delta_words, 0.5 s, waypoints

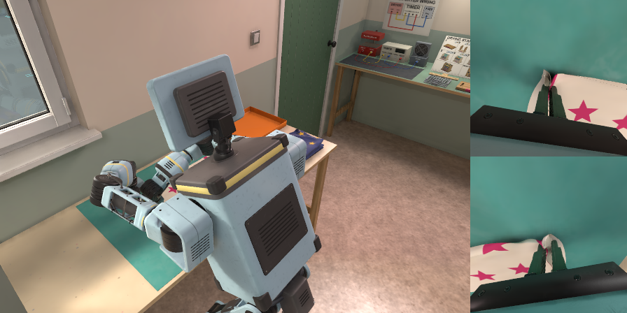R -413 1072 1043, -26 94 23, -68 -1 -73, 12. L -497 1074 1127, -1 100 0, 68 1 73, 5. Base. Camera 1091, -1 58 81, 100 2 0

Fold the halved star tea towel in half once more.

R right 7 up 22 away 6 tipright 1 close 7 L right 1 up 21 away 3 cw 1 tipright 1 open 1 B500500500
